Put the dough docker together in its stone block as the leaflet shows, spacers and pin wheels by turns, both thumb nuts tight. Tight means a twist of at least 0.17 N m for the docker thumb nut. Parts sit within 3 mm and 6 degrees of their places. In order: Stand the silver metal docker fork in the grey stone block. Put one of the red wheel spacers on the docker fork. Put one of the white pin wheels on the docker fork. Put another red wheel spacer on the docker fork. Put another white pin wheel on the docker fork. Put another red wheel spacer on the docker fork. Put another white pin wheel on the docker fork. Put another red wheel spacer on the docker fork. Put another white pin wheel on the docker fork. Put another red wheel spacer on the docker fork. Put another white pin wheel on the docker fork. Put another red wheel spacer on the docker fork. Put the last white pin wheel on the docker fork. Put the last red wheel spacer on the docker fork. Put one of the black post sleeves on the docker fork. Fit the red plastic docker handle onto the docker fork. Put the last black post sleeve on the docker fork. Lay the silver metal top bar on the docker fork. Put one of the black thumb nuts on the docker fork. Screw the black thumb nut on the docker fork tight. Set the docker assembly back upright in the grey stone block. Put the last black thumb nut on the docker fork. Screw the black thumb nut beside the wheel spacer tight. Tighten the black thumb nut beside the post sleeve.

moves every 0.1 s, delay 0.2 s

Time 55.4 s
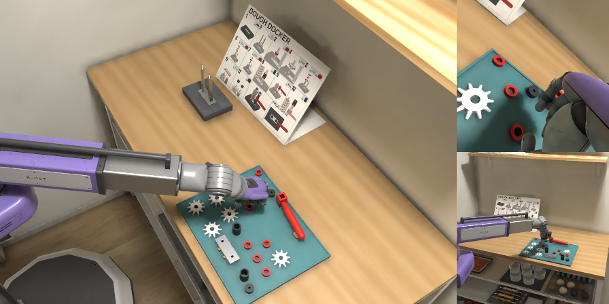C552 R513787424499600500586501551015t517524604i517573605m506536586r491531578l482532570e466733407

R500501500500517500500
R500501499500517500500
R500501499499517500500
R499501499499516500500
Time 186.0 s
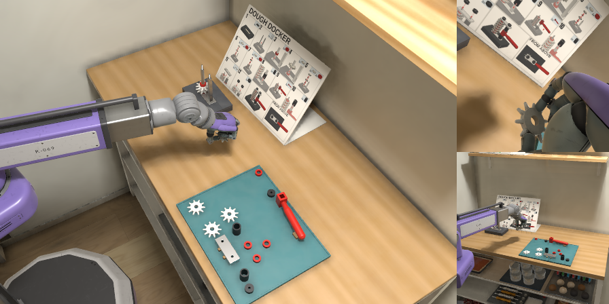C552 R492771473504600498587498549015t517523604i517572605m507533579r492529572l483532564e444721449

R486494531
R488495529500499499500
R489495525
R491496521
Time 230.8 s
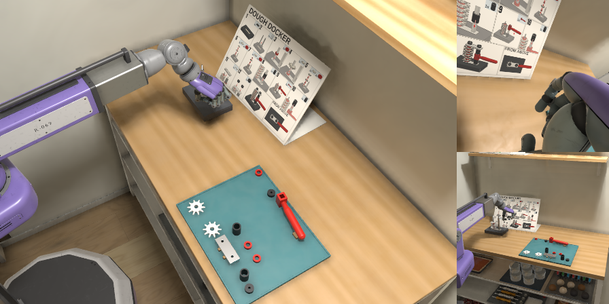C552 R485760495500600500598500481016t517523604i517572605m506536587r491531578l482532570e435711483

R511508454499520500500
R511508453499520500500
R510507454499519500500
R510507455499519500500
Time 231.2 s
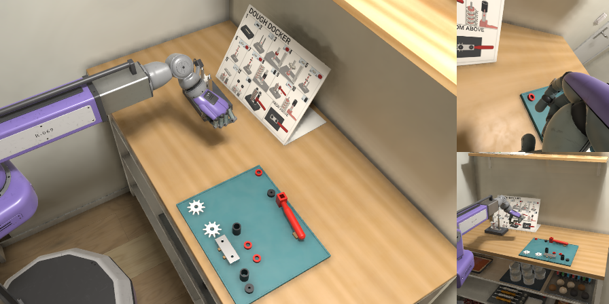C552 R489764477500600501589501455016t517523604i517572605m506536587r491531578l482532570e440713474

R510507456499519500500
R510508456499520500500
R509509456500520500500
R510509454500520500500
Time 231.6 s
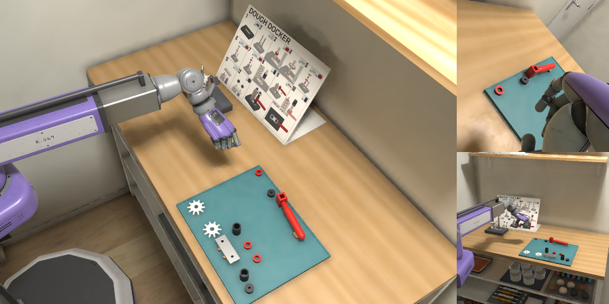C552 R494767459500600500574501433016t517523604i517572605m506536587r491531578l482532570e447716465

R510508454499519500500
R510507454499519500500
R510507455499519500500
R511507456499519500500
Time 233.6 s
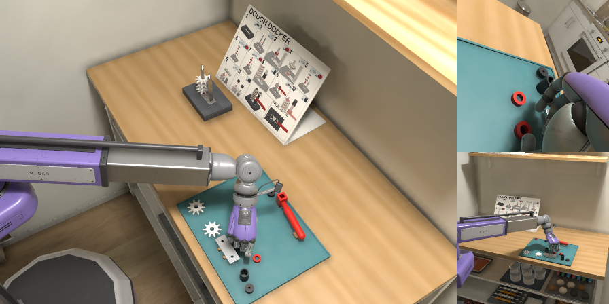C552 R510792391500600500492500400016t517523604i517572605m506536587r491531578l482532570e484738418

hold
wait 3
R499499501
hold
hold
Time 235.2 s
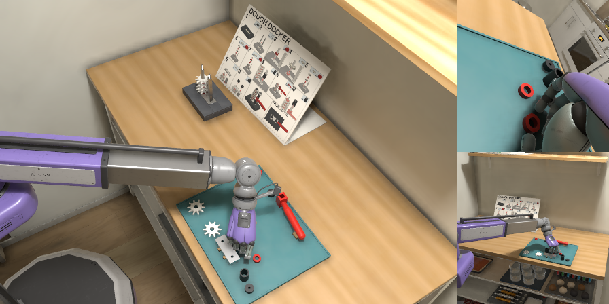C552 R510797392500600500492500400016t517523604i517572605m506536587r491531578l482532570e484742419

hold
Ri500501500
hold
Rt500503500i500497500
Rt500505500i500496500
hold
Rt501503500i501496500
Rt501502500i501496500
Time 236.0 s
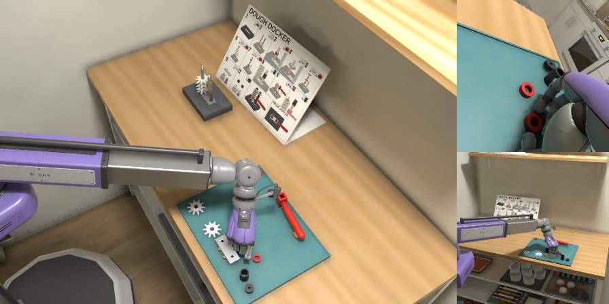C552 R510797392500600500492500400013t517525604i517570605m506536587r491531578l482532570e484743419

Rt500502500i500496500
Rt500502500i500496500
Rt500503500i500496500
Rt500501500i500500501
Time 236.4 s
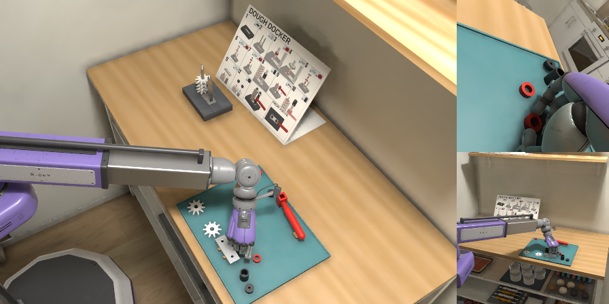C552 R510797392500600500492500400007t518529604i518566605m506536587r491531578l482532570e484743419

Rt500501499i500498499m500500499r500500498l501500499
Rm500498496r501499496l501499496
Rt501503498i501496498l502499496
Rt500503499m500498496r500499496l502499496
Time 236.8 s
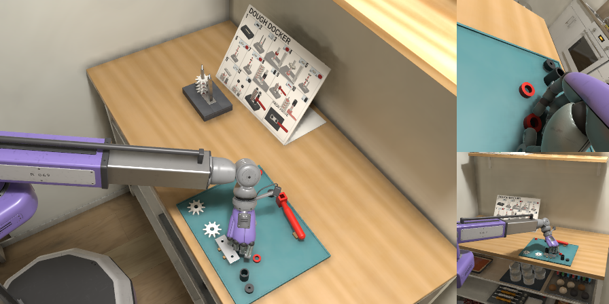C552 R510797392500600500492500400005t517530604i518564605m506536586r491531578l482532570e484743419

Rm500498496r500499496l501499496
Rm500498496r500499496
Rm500499496r500499496l501500497
Rr500499496
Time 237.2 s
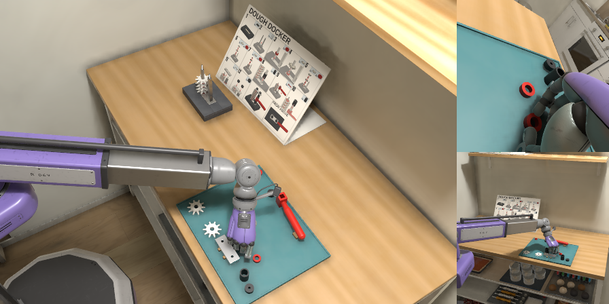C552 R510797392500600500492500400003t518531604i518563604m506533581r492530573l483531564e484743419

hold
Rm500500497r500500497
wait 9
R500496500
R500493500
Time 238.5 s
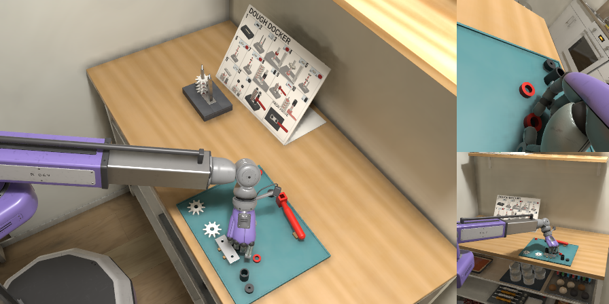C552 R510797392500600500492500400002t518531604i518564604m506533575r492529569l483531561e484743419

R499491500
R499492500
R499492500
R499492500
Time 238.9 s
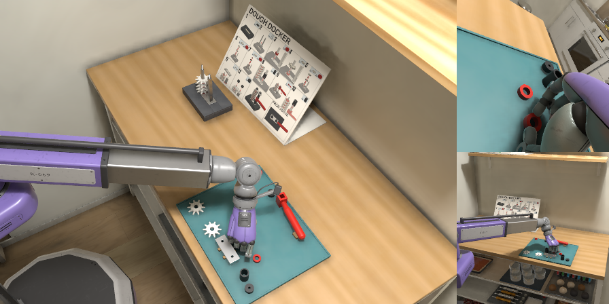C552 R510795392500600500492500400002t518531604i518564604m506533575r492529569l483531561e484741419

R499491501
R499492501
hold
R499497500
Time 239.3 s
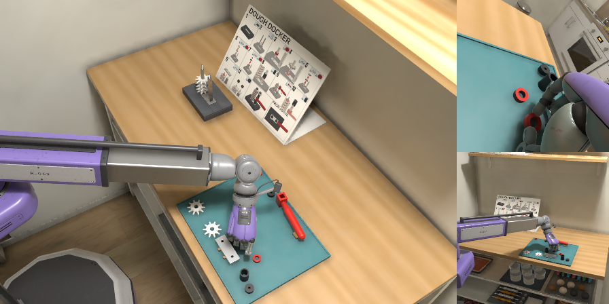C552 R510792392500600500492500400002t518531604i518564604m506533575r492529569l483531561e484738419

hold
R500499500
hold
hold
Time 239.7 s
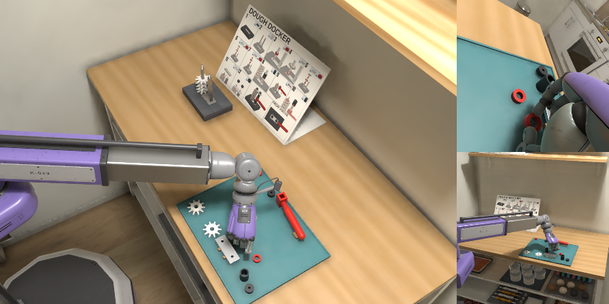C552 R510791392500600500492500400002t518531604i518564604m506533575r492529569l483531561e483737419

R498494502500497500500
R497488506500494500500
R496483510500490500500
R496482515500488500500
R493484522501486500500
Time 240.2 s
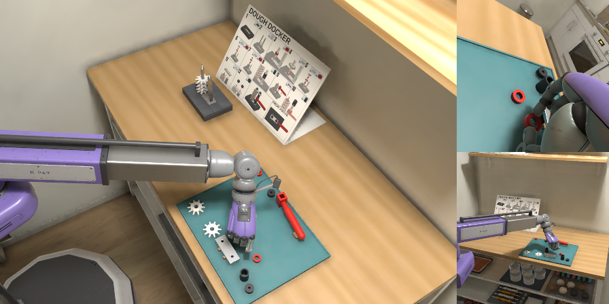C552 R510789393500600500496500400002t518531604i518564604m506533575r492529569l483531561e482736420

R491487530501485500500
R490490534501483501500
R490491536500482501500
R489492536501482500500
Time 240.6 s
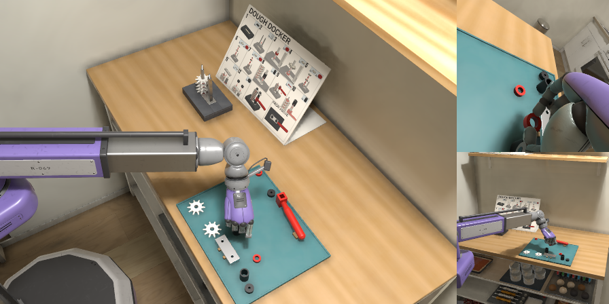C552 R507783401499600501515501401002t518531604i518564604m506533575r492529569l483531561e475730426

R488492536501483500500
R488491537501483500500
R489491537501483501500
R489491538501482501500
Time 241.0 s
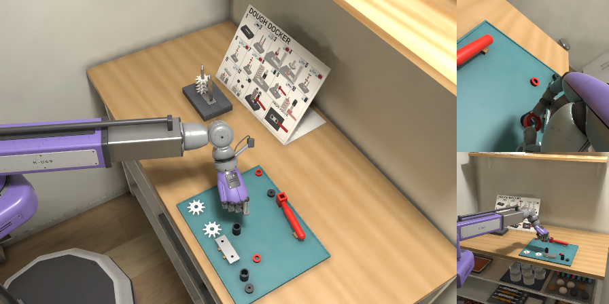C552 R503780416498600501539502408002t518531604i518564604m506533575r492529569l483531561e465727436

R489492537501482500500
R488492535501483500500
R489492536501483500500
R490491536501482501500
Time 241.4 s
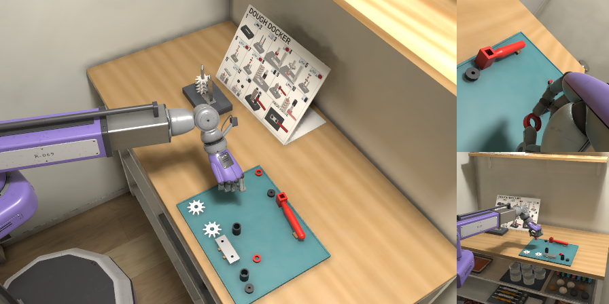C552 R498776431497600501560502420002t518531604i518564604m506533575r492529569l483531561e455724445

R490491537501482501500
R490491538502482501500
R490491537502483500500
R490491537501483500500
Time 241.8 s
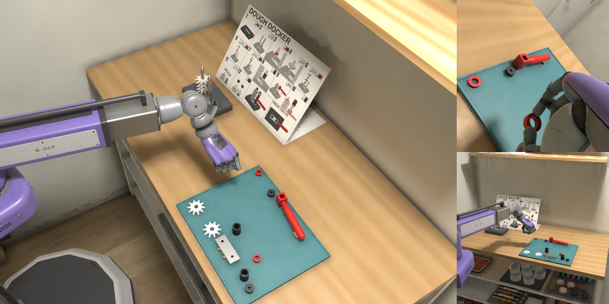C552 R494773446496600500578503438002t518531604i518564604m506533575r492529569l483531561e448721452

R490491537501482501500
R490491536501482501500
R490491536501482500500
R489492536502483500500
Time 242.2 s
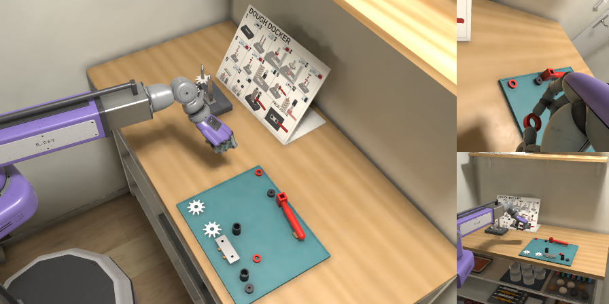C552 R489770462495600500591505459002t518531604i518564604m506533575r492529569l483531561e442718460

R489492536502483501500
R489491536501482501500
R490490535501482501500
R489490535501482501500
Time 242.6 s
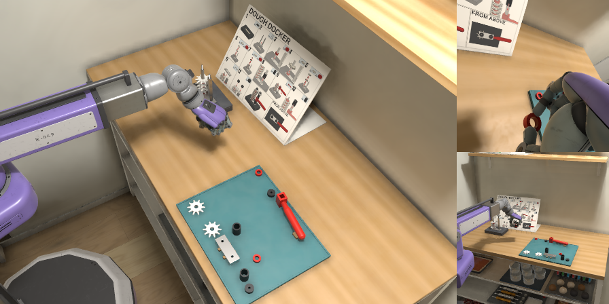C552 R485767477494600500598506482002t518531604i518564604m506533575r492529569l483531561e437715466

R489491536502483501500
R489492536502483500500
R489492536501482500500
R489492535501482501500
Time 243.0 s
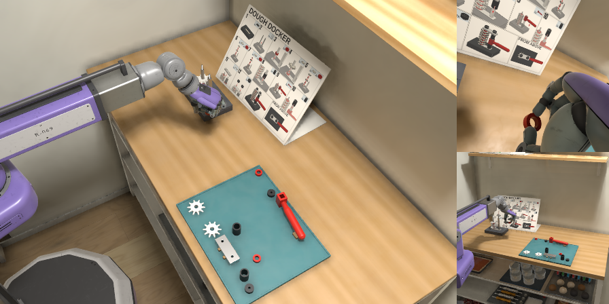C552 R480763491493600499600507507002t518531604i518564604m506533575r492529569l483531561e434712473

R490491537501482501500
R490491537501483501500
R490491535501484501500
R493493533502487501500
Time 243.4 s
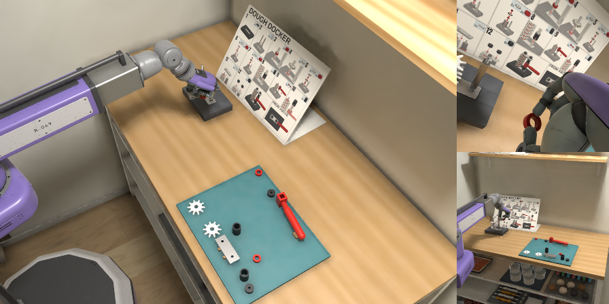C552 R476760507493600498595507532002t518531604i518564604m506533575r492529569l483531561e433709481

R497496531502491500500
R500498531501495500500
R501498531
R502498531
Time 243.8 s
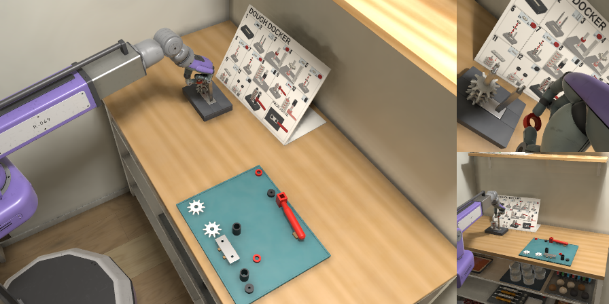C552 R473757521493600497587507549002t518531604i518564604m506533575r492529569l483531561e434707489

R503498531
R503499529
R502499527
R501500521
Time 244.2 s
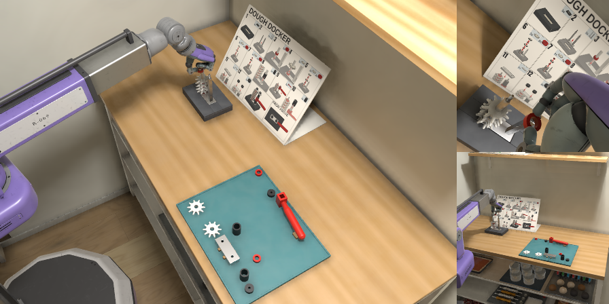C552 R473757534493600497586508550002t518531604i518564604m506533575r492529569l483531561e436707501

R501501514
R501504507
R500506503
R499504500
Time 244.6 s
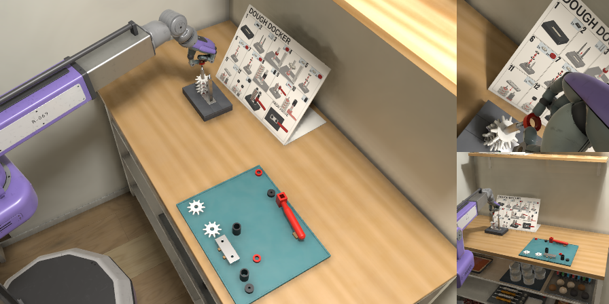C552 R474758543493600497586508550002t518531604i518564604m506533575r492529569l483531561e437707510

hold
hold
hold
hold
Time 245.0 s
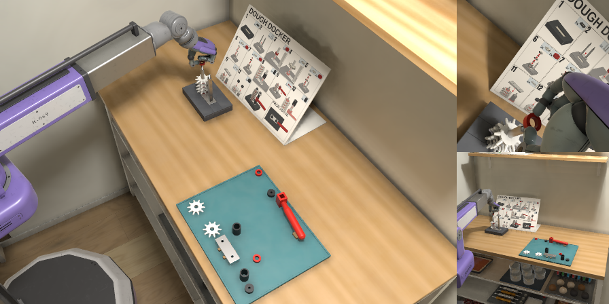C552 R474759544493600497586507550002t518531604i518564604m506533575r492529569l483531561e437709510

hold
R500499498
R500499497
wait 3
R499501499498500500500
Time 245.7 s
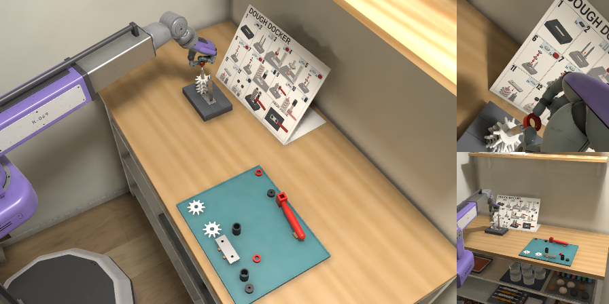C552 R474759544493600498586507550002t518531604i518564604m506533575r492529569l483531561e437709510

R499503499497500500500
R499505499
R500506498
R500507498
R500507499
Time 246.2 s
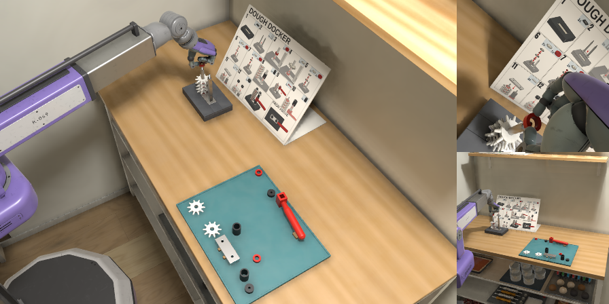C552 R474761544493600495586509550002t518531604i518564604m506533575r492529569l483531561e437710511

R500506499
R500505499
R500504499
R500504499
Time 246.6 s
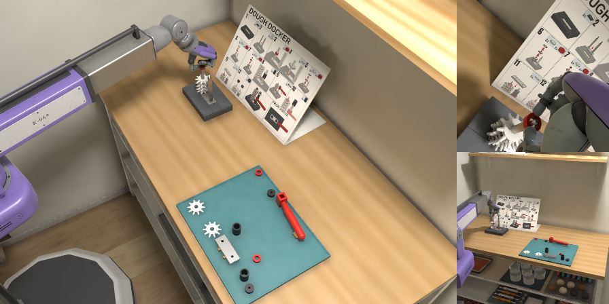C552 R474764544493600495586509550002t518531604i518564604m506533575r492529569l483531561e437712511

R499503499
R499503499
hold
hold
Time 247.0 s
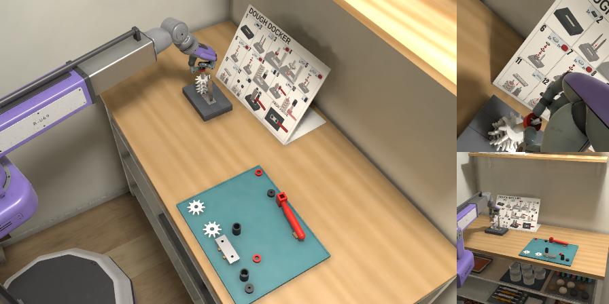C552 R474766544493600495586509550002t518531604i518564604m506533575r492529569l483531561e437714511

hold
Rt500501499i500498500r500500499
Rt500500499i500499500r500500501l500500501
Rt500499500i500501500r499500500l499500500
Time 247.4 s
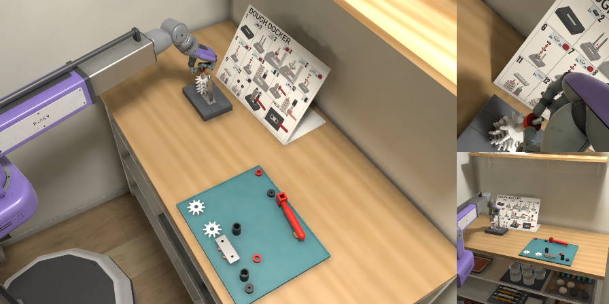C552 R474767544493600495586509550002t518531604i518564604m506533575r492529569l483531561e437715511

Rr500500499l501500500
Rt500498500i500501499r500500499l501500500
Rt500498500i500501500l501500500
Rt499495500i499505500m500500501r500500501l500500501
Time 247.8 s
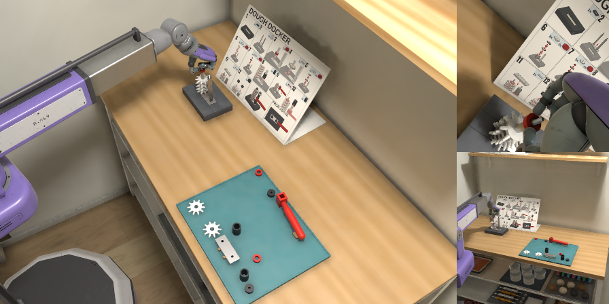C552 R474767544493600495586509550004t518530604i518565605m506533575r492529569l483531561e437715511

Rt499493501i499507500m500501503r500501503l499501504
Rt499495500i499506500m500502508r500500504l499501505
Rm500503508r500500504l499501505
Rm500502507r499501503l500501504
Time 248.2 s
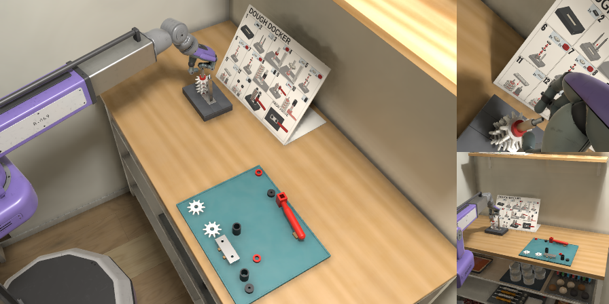C552 R474767544493600495586509550013t517524605i518571605m506533577r492530572l483531563e437715511

Rm500501503r499502504l500501505
Rm500501503r500501502l500501502
Rr500501502l500500502
hold
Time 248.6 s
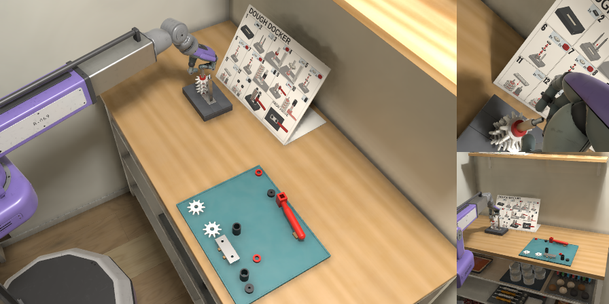C552 R474767544493600495586509550016t517523604i517573605m506535585r491531577l482532569e437715511

hold
R500491498t499497501i499504500l500500501
R500483498t499495502i499506500
R500477497
R500477495
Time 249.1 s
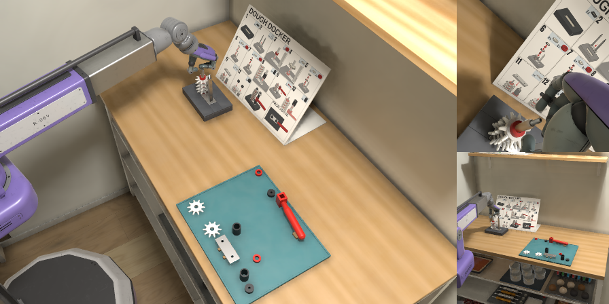C552 R474765544493600495586509550019t516521605i517575605m506536587r491531578l482532570e437714511

R501481485501500499500
R501488473501501498500
R501493463502502497500
R501494457502502496500
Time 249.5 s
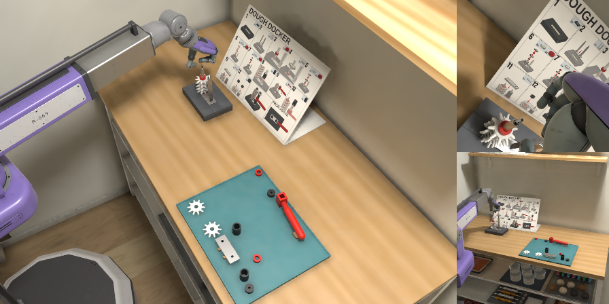C552 R474757540494600496586507550024t516518606i516578605m506536587r491531578l482532570e437707509

R501496454502502496500
R502500454502502497500
R503504455
R503507456500502499500
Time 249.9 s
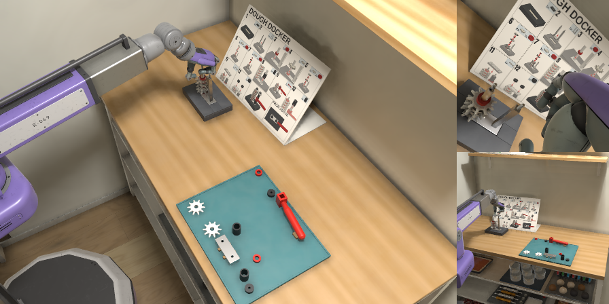C552 R475755523499600499588502548024t516518606i516578605m506536587r491531578l482532570e434706493

R503509455
R502510456500502500500
R502510455500502500500
R502509455500502500500
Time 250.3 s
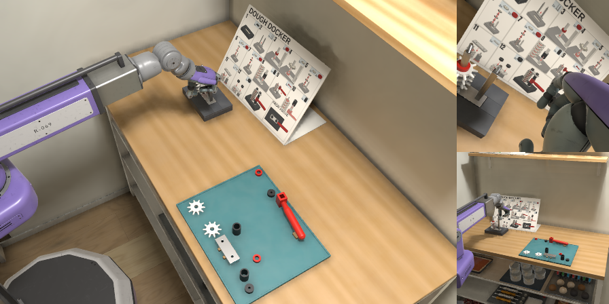C552 R477759505500600500589500546024t516518606i516578605m506536587r491531578l482532570e433709477

R503508456499502500500
R503508456499502500500
R503509455499502500500
R502509455500502500500
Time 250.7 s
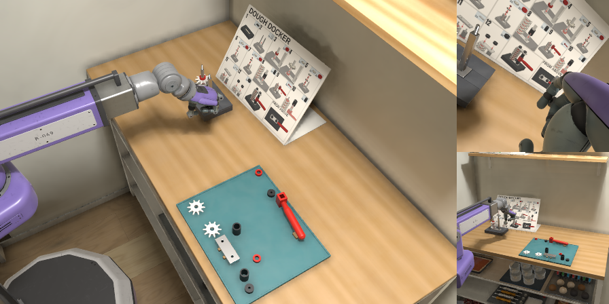C552 R479762487500600500590500543024t516518606i516578605m506536587r491531578l482532570e432713462

R501508454500502500500
R500507455500502500500
R500507456499502500500
R502508455499503500500
